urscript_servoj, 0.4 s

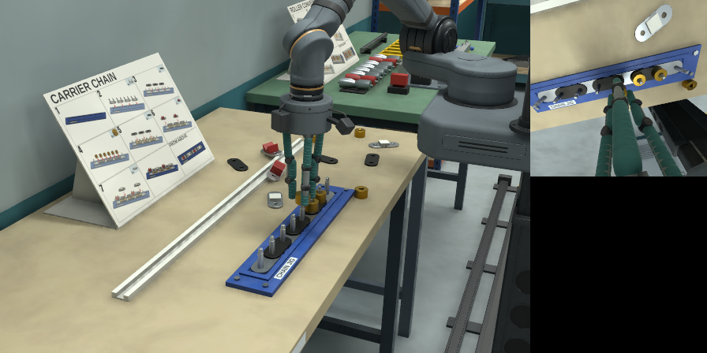R joints 30 -100 44 90 -14 52 26, 341 315 926, 0 1 -100, 50 -87 -1, 29. Torso joints 799. Base. Camera -81 1454 1471, 37 -84 -39, -91 -41 0
servoj([0.5227, -1.7403, 0.7653, 1.5783, -0.2432, 0.9162, 0.4577])
rq_move(198)
set_torso([0.799])
set_base([0.000, 0.000, 0.0000])

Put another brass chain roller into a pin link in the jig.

servoj([0.5299, -1.7454, 0.7849, 1.5820, -0.2361, 0.8881, 0.4647])
rq_move(253)
